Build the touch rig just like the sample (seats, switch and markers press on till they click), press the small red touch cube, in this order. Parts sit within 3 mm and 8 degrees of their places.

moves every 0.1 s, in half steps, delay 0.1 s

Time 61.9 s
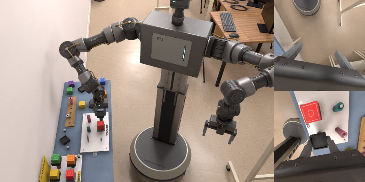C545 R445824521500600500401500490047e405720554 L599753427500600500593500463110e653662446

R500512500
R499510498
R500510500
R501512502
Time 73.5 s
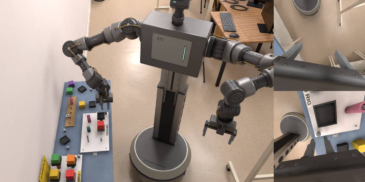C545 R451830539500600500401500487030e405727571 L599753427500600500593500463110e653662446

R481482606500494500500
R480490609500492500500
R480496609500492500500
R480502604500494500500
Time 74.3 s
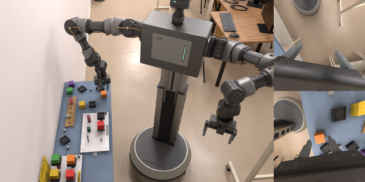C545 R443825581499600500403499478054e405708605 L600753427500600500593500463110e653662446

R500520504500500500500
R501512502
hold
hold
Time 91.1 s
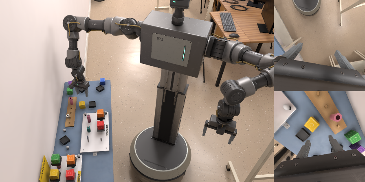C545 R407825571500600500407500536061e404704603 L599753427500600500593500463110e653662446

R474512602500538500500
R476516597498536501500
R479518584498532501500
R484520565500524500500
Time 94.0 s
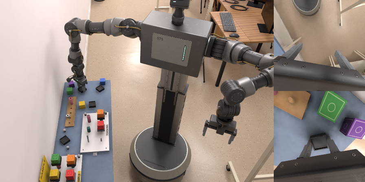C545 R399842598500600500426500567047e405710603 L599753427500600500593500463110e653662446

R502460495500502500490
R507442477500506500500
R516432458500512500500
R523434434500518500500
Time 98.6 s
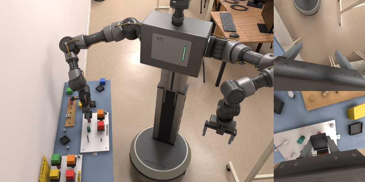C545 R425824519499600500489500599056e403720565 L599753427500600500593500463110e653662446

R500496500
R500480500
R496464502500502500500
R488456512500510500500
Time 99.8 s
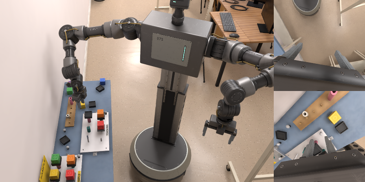C545 R413813532499600500530500595036e401710582 L599753427500600500593500463110e653662446

R464500541500538500500
R463500544500538500500
R462502542500538500500
R462504542500538500500
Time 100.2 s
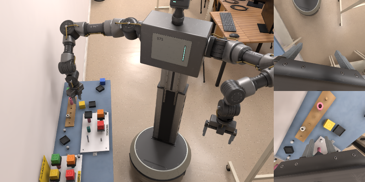C545 R405813541499600501555500584036e401707590 L599753427500600500593500463110e653662446

R462504542500536500500
R465504543500536500500
R465508543500538500500
R462510542500538500500
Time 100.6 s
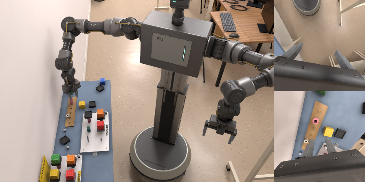C545 R396814551500600501578500563036e402705596 L599753427500600500593500463110e653662446

R464512541500536500500
R468516535500530500500
R475518527500524500500
R486522517500516500500
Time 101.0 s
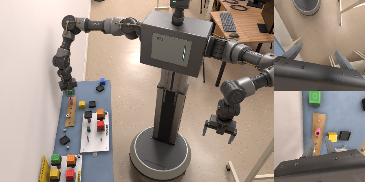C545 R390817558500600501590499544036e403704599 L599753427500600500593500463110e653662446

R493524510
R499520503
R500510500
R502504499
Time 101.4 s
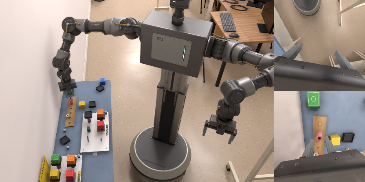C545 R387822561500600501593499538036e403705598 L599753427500600500593500463110e653662446

hold
hold
hold
R499512498498502501500
R499526498
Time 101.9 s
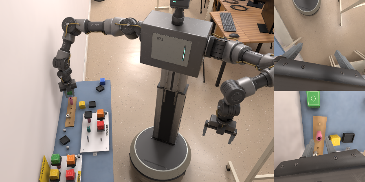C545 R388822561500600501593500538036e403706598 L599753427500600500593500463110e653662446

R500542500
R499550498e498526472
R500544500
R499526498
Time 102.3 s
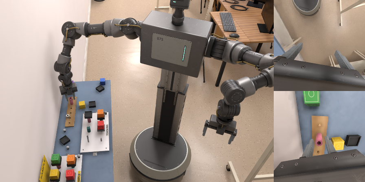C545 R388831560500600500593500537036e402710594 L599753427500600500593500463110e653662446

R501510502
hold
hold
R500500500498500501464
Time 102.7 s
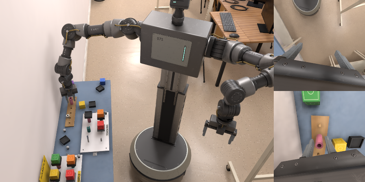C545 R388833561500600500593500537036e402712592 L599753427500600500593500463110e653662446

hold
R500500500500500500500
hold
R499496498
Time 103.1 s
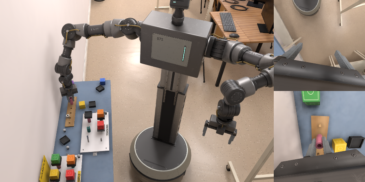C545 R388834561500600500593500537020e403712593 L599753427500600500593500463110e653662446

R500482500
R501462497
R509442485
R518430467
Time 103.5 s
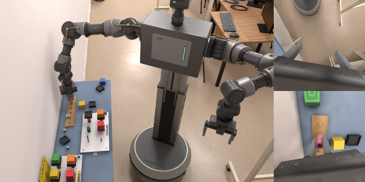C545 R388828560500600500593501537020e402710594 L599753427500600500593500463110e653662446

R529434445
R538446425
R544458414
R548464408
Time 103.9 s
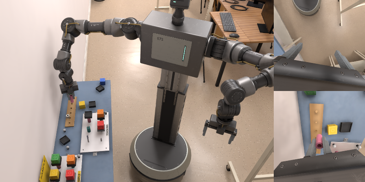C545 R394815547500600499593501537020e402706595 L600753427500600500593500463110e653662446

R549472407
R549476405
R549480405e497516418
R549484405e501514411
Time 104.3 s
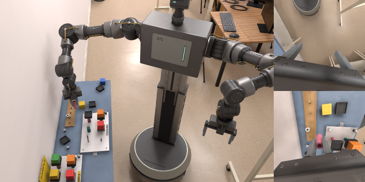C545 R404809528500600499593500537020e401709582 L599753427500600500593500463110e653662446

R550486402
R550488404
R550490402
R550494404
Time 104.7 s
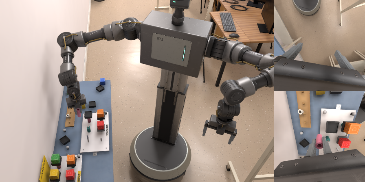C545 R415807507500600500593500537020e402712564 L599753427500600500593500463110e653662446

R550498404e526504400
R549500405e532496397
R543504416e532498412
R536510430
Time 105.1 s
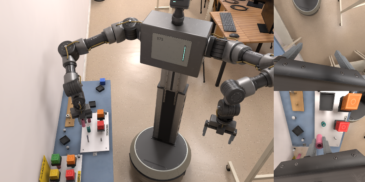C545 R424806490500600500593500537020e407714543 L599753427500600500593500463110e653662446

R525516453
R514522474
R505522491
R501516497
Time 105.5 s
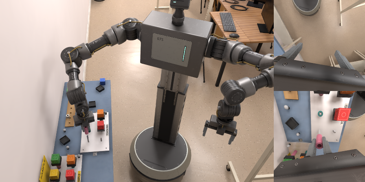C545 R429810478500600500593500537020e413716531 L600753427500600500593500463110e653662446

R500510500
hold
hold
hold
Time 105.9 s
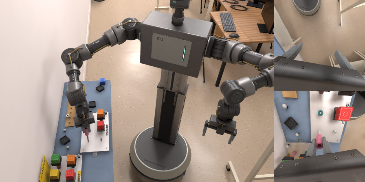C545 R429812478500600500593500537020e414718531 L599753427500600500593500463110e653662446

hold
R499508503
R502514504
R501514502500498500500
R500510500
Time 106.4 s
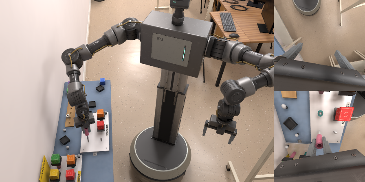C545 R430814479500600500593500537020e414719531 L599753427500600500593500463110e653662446

R500512500
R500516500
R500528500
R501540502
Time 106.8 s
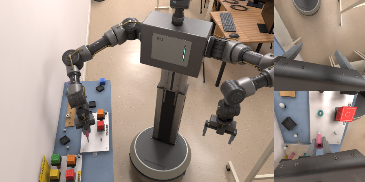C545 R430816479500600500593500538020e414720531 L600753427500600500593500463110e653662446

R500544500
R500544500
R500544500
R500542500
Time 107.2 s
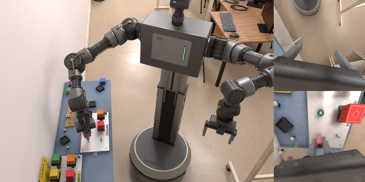C545 R430825479500600500593500538020e417725530 L599753427500600500593500463110e653662446

R500532500
R500518500
R500508500
R500502500
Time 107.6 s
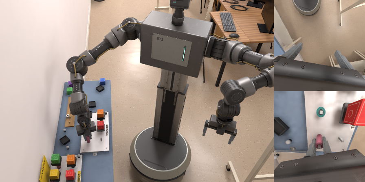C545 R430832479500600500593500538020e419729529 L599753427500600500593500463110e653662446

hold
hold
R500502500502500499514
R500502500500500500512
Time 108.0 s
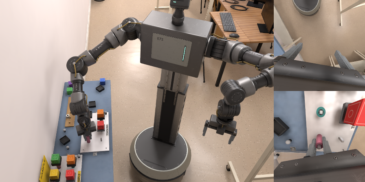C545 R430832479500600500593500538020e419729529 L600753427500600500593500463110e653662446

hold
hold
hold
hold
R500490500
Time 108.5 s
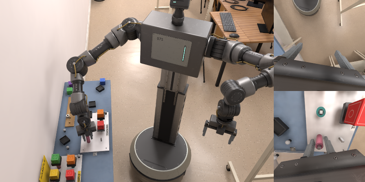C545 R430832479500600500593500538032e419730529 L599753427500600500593500463110e653662446

R500472500
R498450501
R498430501500502500500e477454508
R484436494497508497500
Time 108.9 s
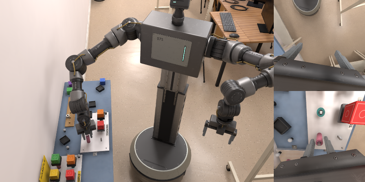C545 R429827479500600500593501538032e417727530 L599753427500600500593500463110e653662446

R462462484491520495500
R444490479487528495500
R437506478482530495500
R437514478482530495500
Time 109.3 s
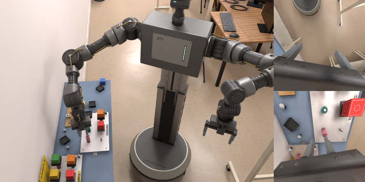C545 R423818476501600494597500526032e413721534 L600753427500600500593500463110e653662446

R437518478483530497500
R438520476482532499500
R439526478481532502500
R443532478483528501500
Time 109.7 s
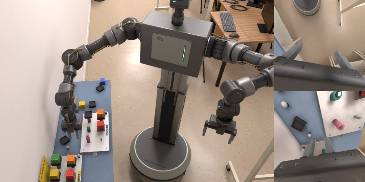C545 R410822471501598481600500504032e412724538 L599753427500600500593500463110e653662446

R452536482486522502500
R468536488490514502500
R484532494494508501500
R497526497
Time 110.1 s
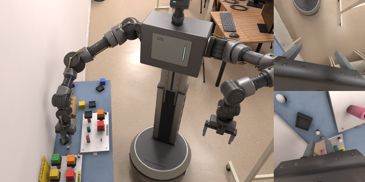C545 R399829467496596472599500487032e414730538 L599753427500600500593500463110e653662446

R500516500
R501508502
R500502500
hold
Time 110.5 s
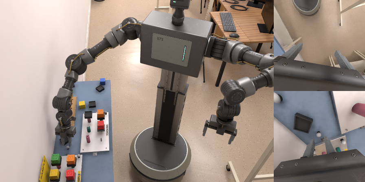C545 R399832467496595470599500486032e416732538 L600753427500600500593500463110e653662446

hold
R500512500
R500524500
R500534500503500501500
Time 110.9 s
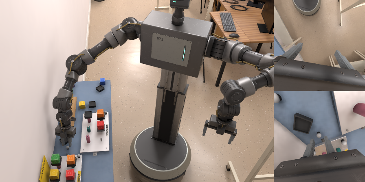C545 R399834467496595470599500486032e416733537 L599753427500600500593500463110e653662446

R500534500
R502528499
R500518500
hold
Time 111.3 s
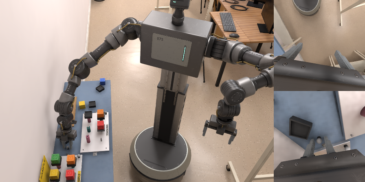C545 R399841467496596471599500486032e420737534 L599753427500600500593500463110e653662446

hold
hold
R500500500500500500468
hold
hold
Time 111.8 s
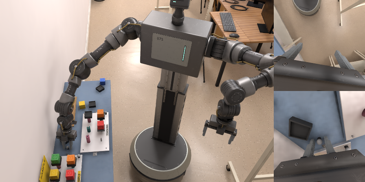C545 R399841467496596471599500486032e421738533 L599753427500600500593500463110e653662446

hold
hold
hold
R502490499
R504474500
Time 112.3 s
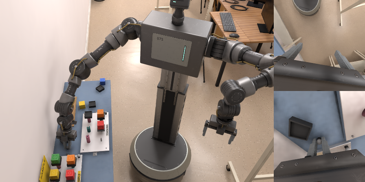C545 R399841467496596471599500486016e421738533 L599753427500600500593500463110e653662446

R520460500
R545454501e469468528
R571456500
R589464501
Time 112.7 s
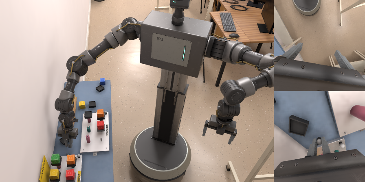C545 R402835467495596471599501486016e416733537 L599753427500600500593500463110e653662446

R598472497
R600480498
R603486499
R602492501e512508483
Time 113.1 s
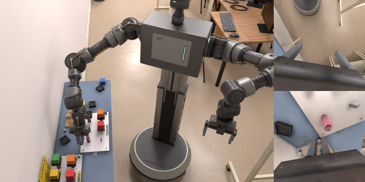C545 R423828467495596471599501486016e415732540 L600753427500600500593500463110e653662446

R601496500e518512476
R601500500e524518471
R597506499e528522470
R583510499
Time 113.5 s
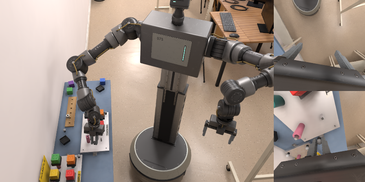C545 R444827467496596471599500486016e418735536 L599753427500600500593500463110e653662446

R563516497
R538524500
R518526501
R505520502
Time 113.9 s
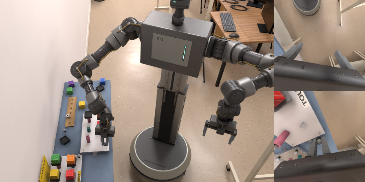C545 R458830466495596472599501486016e424740531 L600753427500600500593500463110e653662446

R500512500
R501508502
R501504502
hold
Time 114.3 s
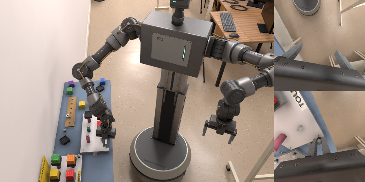C545 R459833466496596471599500486016e425742531 L599753427500600500593500463110e653662446

hold
R498506501497500499500
R496510502
R498510501
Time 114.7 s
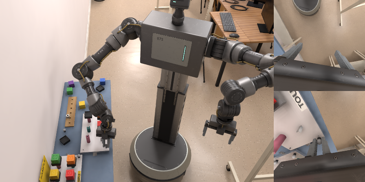C545 R459834466496596471599500486016e425742531 L600753427500600500593500463110e653662446

R499508498
R500510500
R500512500
R501512502
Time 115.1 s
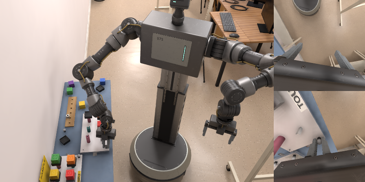C545 R458836466496595470599500486016e425743532 L600753427500600500593500463110e653662446

R501510502
R501508502
R501508502
hold
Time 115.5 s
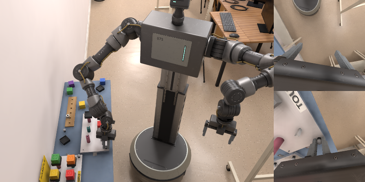C545 R458838466496595470599500486016e426744532 L600753427500600500593500463110e653662446

hold
hold
R499504503
R498502501502500499520
hold
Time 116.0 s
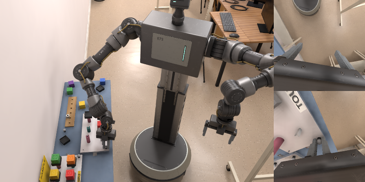C545 R458838466496595470599500486016e426744532 L600753427500600500593500463110e653662446

hold
hold
hold
hold
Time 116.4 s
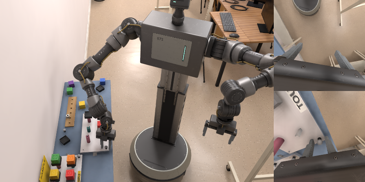C545 R458838466496596471599500486036e426744532 L599753427500600500593500463110e653662446

R502494499
R502478499
R496460502
R484444512500506500500e474466505
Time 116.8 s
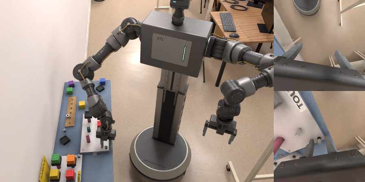C545 R458836466496596471599500486036e425743532 L600753427500600500593500463110e653662446

R468432526502512499500
R447442547506522499500
R428462564510530498500
R417478573512534497500
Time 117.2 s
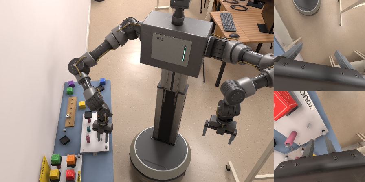C545 R452824471494596472597500477036e419736536 L600753427500600500593500463110e653662446

R412486576511536495500
R412494576511536495500e463470563
R414498575509536496500e468470563
R414500577509536496500
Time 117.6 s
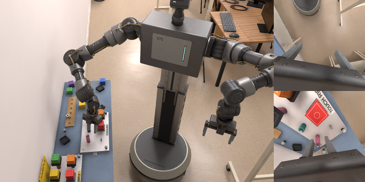C545 R434820487491598482589499454036e410730549 L599753427500600500593500463110e653662446

R414504577510536493500
R416508576509536491500
R417508573507536492500
R415510574506536493500
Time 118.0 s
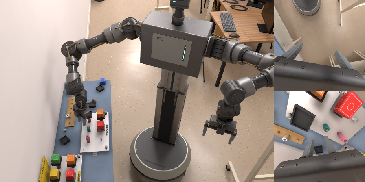C545 R418821501492599490576500434036e406725562 L600753427500600500593500463110e653662446

R415514574506536493500
R417518573507534492500
R421520572507534492500
R433522560504528494500e497494517
